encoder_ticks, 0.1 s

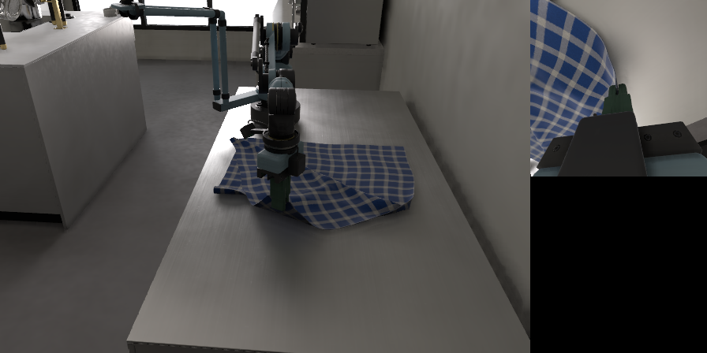R joints 40 68 99 0 90 -58, 444 -373 51, 0 0 -100, 30 -95 0, 3. Camera 1011 -885 540, -67 56 -49, 64 77 0
2504,2826,3170,2049,3072,1392,3

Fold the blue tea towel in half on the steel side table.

2489,2728,3162,2049,3072,1418,0
